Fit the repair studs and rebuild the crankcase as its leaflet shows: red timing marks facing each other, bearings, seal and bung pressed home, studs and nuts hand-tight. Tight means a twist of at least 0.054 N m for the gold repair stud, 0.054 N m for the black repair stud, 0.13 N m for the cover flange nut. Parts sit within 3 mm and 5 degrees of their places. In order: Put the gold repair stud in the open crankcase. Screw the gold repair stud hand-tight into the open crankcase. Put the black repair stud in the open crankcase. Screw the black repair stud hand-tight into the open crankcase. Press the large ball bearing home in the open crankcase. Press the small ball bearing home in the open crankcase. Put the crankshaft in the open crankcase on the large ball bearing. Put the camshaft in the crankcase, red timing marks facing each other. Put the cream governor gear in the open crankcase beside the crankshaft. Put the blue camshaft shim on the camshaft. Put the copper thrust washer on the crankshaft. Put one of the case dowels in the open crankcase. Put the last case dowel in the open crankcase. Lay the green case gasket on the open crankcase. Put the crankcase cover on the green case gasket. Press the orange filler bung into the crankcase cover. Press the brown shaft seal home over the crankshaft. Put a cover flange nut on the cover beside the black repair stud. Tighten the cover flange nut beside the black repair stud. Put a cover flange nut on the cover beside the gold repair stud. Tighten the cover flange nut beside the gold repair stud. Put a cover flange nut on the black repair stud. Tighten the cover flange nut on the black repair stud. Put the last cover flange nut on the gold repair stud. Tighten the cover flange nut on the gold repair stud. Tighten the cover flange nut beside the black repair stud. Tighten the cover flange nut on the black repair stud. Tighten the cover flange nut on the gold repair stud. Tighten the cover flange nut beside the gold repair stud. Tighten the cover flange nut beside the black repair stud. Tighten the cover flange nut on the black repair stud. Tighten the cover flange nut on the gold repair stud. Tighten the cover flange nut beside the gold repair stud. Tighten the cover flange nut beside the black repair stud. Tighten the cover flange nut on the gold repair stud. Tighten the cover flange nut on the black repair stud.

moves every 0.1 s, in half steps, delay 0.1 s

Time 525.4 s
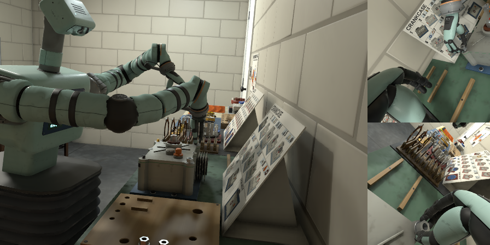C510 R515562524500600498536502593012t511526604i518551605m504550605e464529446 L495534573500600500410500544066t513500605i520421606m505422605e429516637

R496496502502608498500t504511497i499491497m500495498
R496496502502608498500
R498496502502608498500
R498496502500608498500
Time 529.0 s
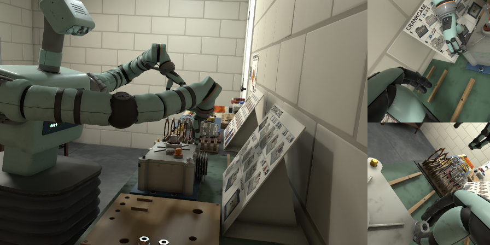C510 R515562524500600499492501600019t513524604i517555605m503555605e463529456 L495534573500600500410500544066t513500605i520421606m505422605e429516637

Rt500499500i500495500m500495500
Rt500499500i500499500m500495500
R496496498500508500500t500503499i500498499m500500499
R498498498500546500500t501509498i500496498m500499499
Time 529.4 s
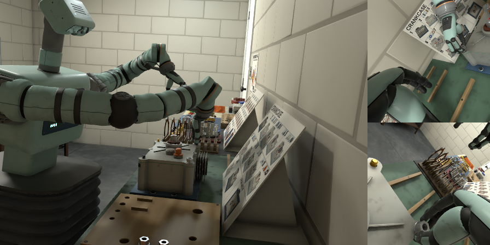C510 R515562524500600499492501600014t513524605i518551606m503550606e463529456 L495534573500600500410500544066t513500605i520421606m505422605e429516637

R498498498500586500500t501514497i500493498m500498499
R494498498500604500500t502514496m500497499
R494498500502608498500i499493498
R496498502502608498500i499492497m501495497
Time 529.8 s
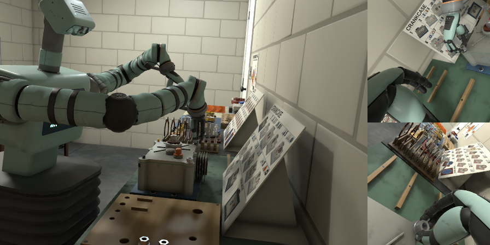C510 R515562524499600498546502589012t511527604i518551605m503551606e464528444 L495534572500600500410500544066t513500605i520421606m505422605e429516637

R496498502502606500500t504511497e500438530
R496498502502608500500
R496498504500608500500
R498498504500608500500
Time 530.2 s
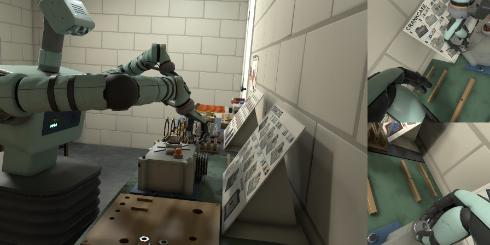C510 R515562524500600500596500527012t511526604i518551605m503551605e463515448 L495534573500600500410500544066t513500605i520421606m505422605e429516637

R498496502498602498500t505512496m500495498
R496496502498564498500
hold
hold
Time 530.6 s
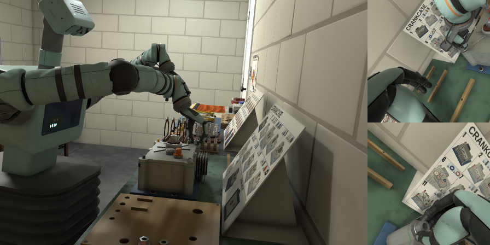C510 R516562524501600500592500460012t511526604i518550605m503551605e460509466 L495534573500600500410500544066t513500605i520421606m505422605e429516637

R498496500500500500500
R498496498
Rt506513496
hold
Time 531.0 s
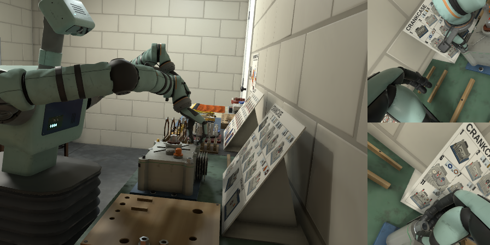C510 R516562524501600500591499458012t511526604i518550605m503550605e460509466 L495534573500600500410500544066t513500605i520421606m505422605e429516637

hold
R498496502500498500500t504511497i500494498m500497498
R496496504t501505499i500497499m500499499
R498496504500496502500t499500500i500501500m500501500
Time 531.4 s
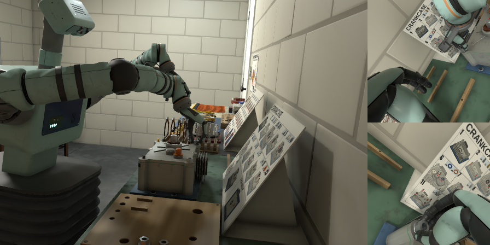C510 R516562523501600500591499459012t513526604i518550605m503550605e460509466 L495534573500600500410500544066t513500605i520421606m505422605e429516637

R498496504498486502500t500499500m500501500
R496498502498452500500t500498500i500502500m500502500
R494498498500416500500t501498500i500502500m500502500
R494496494500398502500t500495500i500505500m500505500
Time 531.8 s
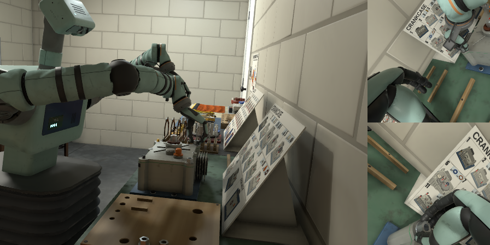C510 R516562524501600500597499475015t512524604i518552605m503552605e461510462 L495534573500600500410500544066t513500605i520421606m505422605e429516637

R496496494500392502500t501495500i500506500m501507500
R498496496500390502500
R498498498500388502500i500503500
R498498498502390502500m500501500
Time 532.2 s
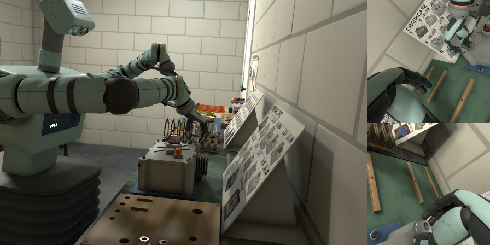C510 R515562524500600499584501554026t512520604i518558605m503559605e464520444 L495534573500600500410500544066t513500605i520421606m505422605e429516637

R500498496502390502500
R500496498502392502500
R498496500500398500500
R496498500500434500500
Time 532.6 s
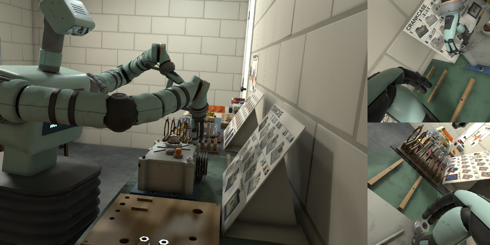C510 R515562523499600499517501599028t513519604i518559605m503560605e464529449 L495534573500600500410500544066t513500605i520421606m505422605e429516637

R494498500500476500500
hold
hold
hold
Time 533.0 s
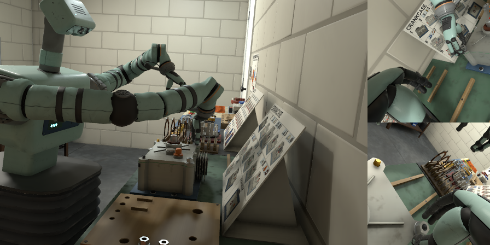C510 R515562524500600499487501599028t513519604i518559605m503560605e463528458 L495534573500600500410500544066t513500605i520421606m505422605e429516637

R496496498500500500500
Rt500505500i500496500m500495500
hold
Rt500505500i500496500m500495500
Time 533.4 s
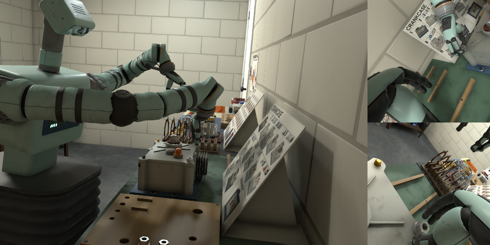C510 R515562524499600499487501599027t513520604i518559605m503559605e463528458 L495534573500600500410500544066t513500605i520421606m505422605e429516637

Rt500504500i500496500m500495500
Rt500504500i500496500m500495500
Rt500504500i500496500m500495500
Rt500499500i500495500m500495500
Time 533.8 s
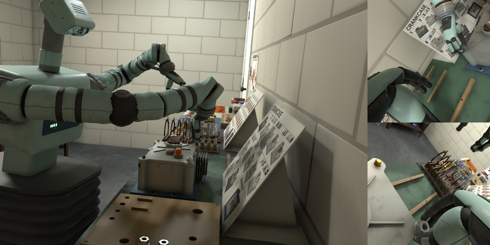C510 R515562523500600499487501599016t513525605i518553605m503553605e463528458 L495534573500600500410500544066t513500605i520421606m505422605e429516637

Rt500501500i499500500m500499500
R496498498t501506498i500498499m500499499
Rt501512497i500496498m500498498
Rt501514496i500493498
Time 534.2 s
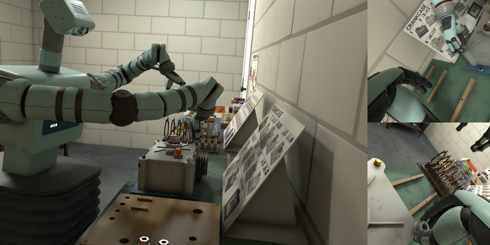C510 R515562524500600499487501599013t513525605i518551605m503551605e463528458 L495534573500600500410500544066t513500605i520421606m505422605e429516637

Rm500496498
R496496500500522500500i499493498
R498496500500566498500
R496498498500598498500
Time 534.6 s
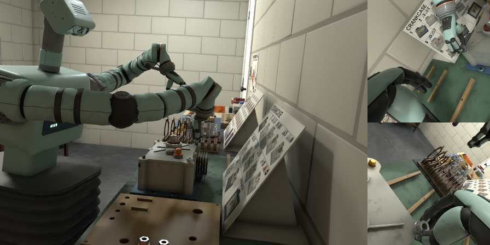C510 R516562524499600498501502600011t512526604i518551605m503550604e463529456 L495534573500600500410500544066t513500605i520421606m505422605e429516637

R496498498502608500500
R496498500502610500500
R496498502502610500500
R496498502502610500500
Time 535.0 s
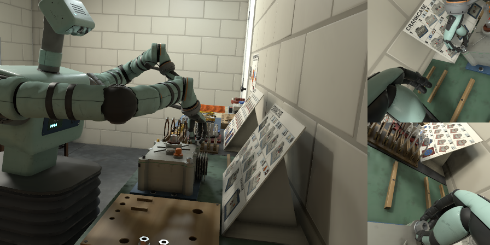C510 R515562524499600499574501567012t511527604i518551605m503550605e464523443 L495534573500600500410500544066t513500605i520421606m505422605e429516637

R498498502500610498500
R498498502500612498500t505512497e488446591
R498498500500612498500
R500496500498590498500
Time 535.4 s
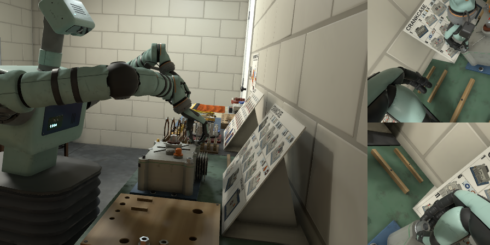C510 R515562524500600501599500488011t510527604i518551605m503551605e463510455 L495534573500600500410500544066t513500605i520421606m505422605e429516637

R498496500498546500500
hold
hold
hold
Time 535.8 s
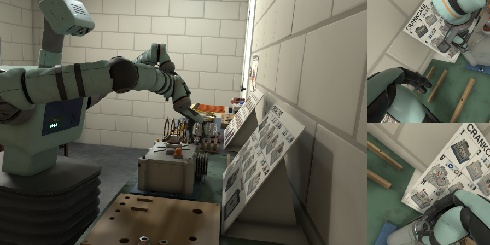C510 R516562524500600501591500459012t511527604i517551605m503551605e460508467 L495534573500600500410500544066t513500605i520421606m505422605e429516637

Rt502507498i500496499m501498499
R498498500500498500500t500501500i500499500m500499500
R498498500500494500500t500499500i500501500m500501500
R498498500500486500500t500498500i500502500m500502500
R496498500498454500500t500498500i500502500m500503500
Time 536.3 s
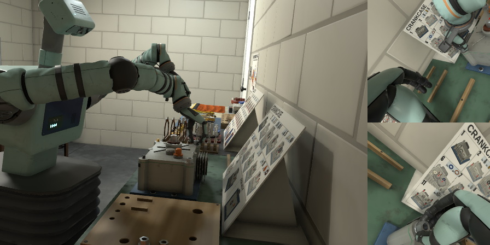C510 R516562524501600501592500460013t511526605i518552605m503551605e460508466 L495534573500600500410500544066t513500605i520421606m505422605e429516637

R496496498498418502500t500497500i500503500m500503500
R496496496500398502500t501494500i500506500m500507500
R496496494502390502500m500507500
R496496494502388500500m501505500
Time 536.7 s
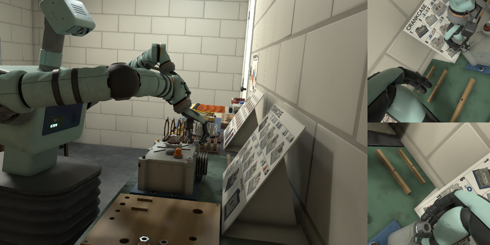C510 R515562524500600499599500514021t511522605i518555605m503555605e463512452 L495534573500600500410500544066t513500605i520421606m505422605e429516637

R498496496500388500500t501499500m501501500
R500498498500390502500i500501500
R500498498502390502500
R498496498502390502500
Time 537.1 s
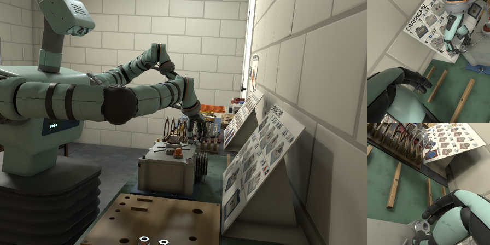C510 R515562524500600498555502584028t512519605i518559605m504560605e464525443 L495534573500600500410500544066t513500605i520421606m505422605e429516637

R498496498500396500500
R496498498500436500500
R494498498500478500500
hold
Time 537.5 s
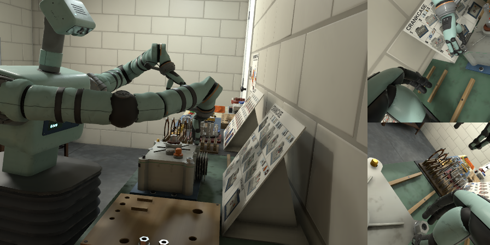C510 R515562524499600499488501599028t512519605i518560605m504559605e463528457 L495534573500600500410500544066t513500605i520421606m505422605e429516637

hold
R496498498
hold
hold
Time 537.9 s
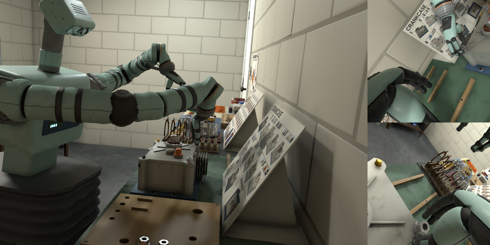C510 R515562523500600499487501599028t512519605i518560605m504559605e463528458 L495534573500600500410500544066t513500605i520421606m505422605e429516637

R496498498
hold
hold
hold
hold
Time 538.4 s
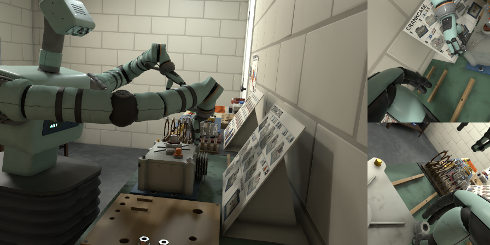C510 R515562524500600499487501599028t512519605i518560605m504559605e463528458 L495534573500600500410500544066t513500605i520421606m505422605e429516637

Rt500506500i500495500m500495500
hold
Ri500495500m500495500
Rt500505500i500494500m500495500
Rt501500500i500494500m500495500
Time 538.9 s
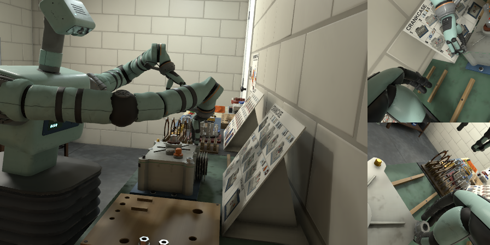C510 R515562524500600499487501599019t512524605i518555605m504555605e463528458 L495534573500600500410500544066t513500605i520421606m505422605e429516637

Ri500494500m500495500
Ri500499500m500495500
Rm500497500
R496498498500526500500t500507498i500496498m500499499
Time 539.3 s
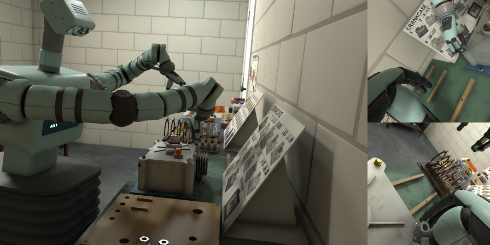C510 R515562524500600499487501599015t513523605i518551606m504550606e463528458 L495534573500600500410500544066t513500605i520421606m505422605e429516637

R498498498500570500500t501512497i500492497m500498498
R496498496500598498500
R494498498502608498500t502513497i499493498m500497499
R494498500502610500500i499492498m500495498e498440476
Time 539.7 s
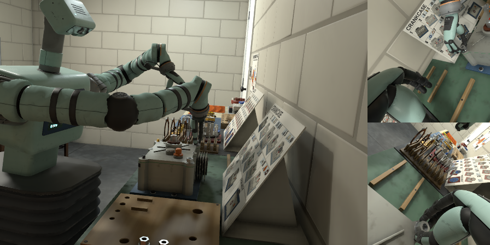C510 R515562524500600498532502595013t512525604i518550605m503551605e464528446 L495534573500600500410500544066t513500605i520421606m505422605e429516637

R496498500502610500500t501511497m500494498
R498500498502610498500i499492497
R498500498502610498500m501492497
R498500498500610500500m501493497
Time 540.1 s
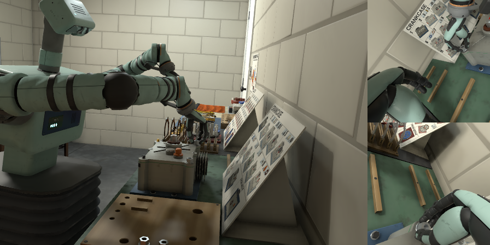C510 R515562524500600500592500539010t513528604i518549605m503552606e463514446 L495534573500600500410500544066t513500605i520421606m505422605e429516637

R498500496500610500500
R496498496500586498500
R494498498498540498500
hold
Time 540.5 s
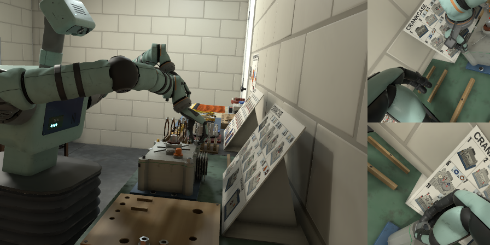C510 R516563524500600501593500465011t514527604i518549605m503552605e460507465 L495534573500600500410500544066t513500605i520421606m505422605e429516637

hold
hold
R496496498500500500500
hold
hold
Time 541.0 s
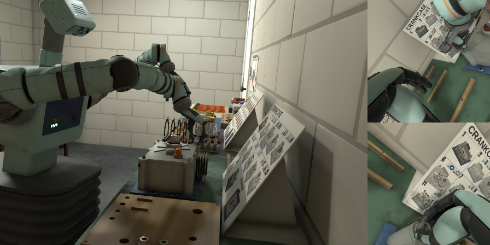C510 R516562524501600500592499460010t514527604i518549605m503552605e460507467 L495534573500600500410500544066t513500605i520421606m505422605e429516637

hold
R496496498500500500500
hold
hold
Rt499510497m500493497
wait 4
R496498496500498500500t499508498i500494498m501494498
R494498496t500503499i500498499m500498499
R494500496500496502500t500499500i500501500m500501500
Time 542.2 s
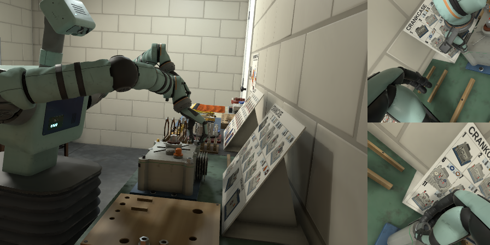C510 R516562524501600500592499461011t513527604i518549605m503552605e460507467 L495534573500600500410500544066t513500605i520421606m505422605e429516637

R494500496500488502500i500501500m500501500
R496500496500454500500t500498500i500501500m500502500
R496500496500418500500t500497500i500502500m500503500
R496498496500400502500t499494500i499506500m500506500
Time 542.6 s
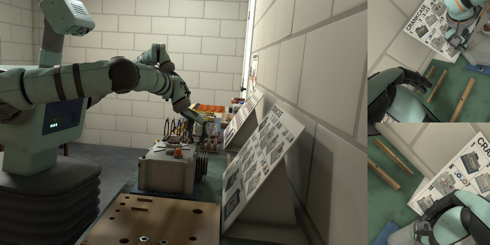C510 R515563524500600500599500485015t513525604i518552606m503553605e461507461 L495534573500600500410501544066t513500605i520421606m505422605e429516637

R496496496500392502500t499492500i499509499m500507500
R496498498500390502500t500495500i499508499m500504500
R498496498502390500500t500498500i500505500
R500496496502390500500i500501500
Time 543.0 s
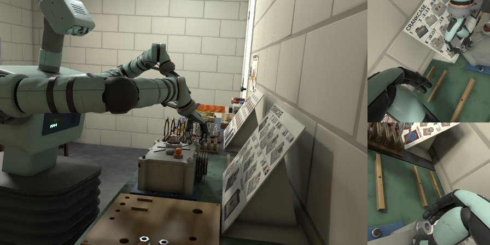C510 R515563524499600498578502562029t513519604i517560605m503560605e464518445 L495534573500600500410500544066t513500605i520421606m505422605e429516637

R500496494502392500500i501499500
R500496496502392502500
R500498498500398502500i500499500
R496498500500436500500
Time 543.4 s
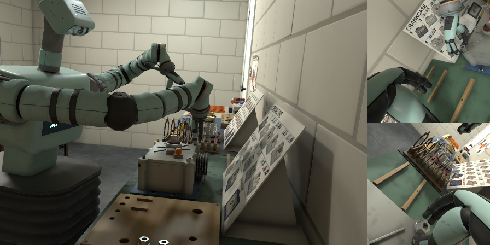C510 R515563523499600499508501600029t513519604i518560605m503560605e464528448 L495534573500600500410500544066t513500605i520421606m505422605e429516637

hold
R496496496500498498500
hold
Rt500503500i500498500m500497500
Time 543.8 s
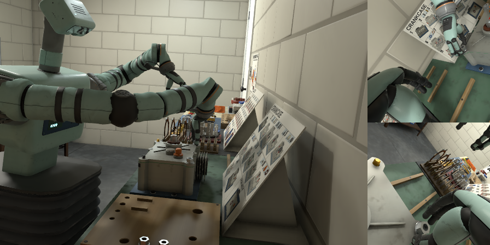C510 R515563524500600499489501599028t513519604i517560605m503560605e463528457 L495534573500600500410500544066t513500605i520421606m505422605e429516637

Rt500505500i500496500m500495500
hold
Rt500504500i500496500m500495500
Rt500504500i500496500m500495500
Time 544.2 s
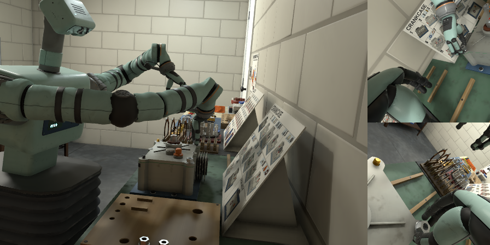C510 R515563524500600499489501599020t513523604i517556605m503555605e463528457 L495534573500600500410500544066t513500605i520421606m505422605e429516637

Rt500504500i500496500m500495500
Rt500504500i500496500m500495500
Rt500499500i500496500
Rt500503499i500499500m501499499
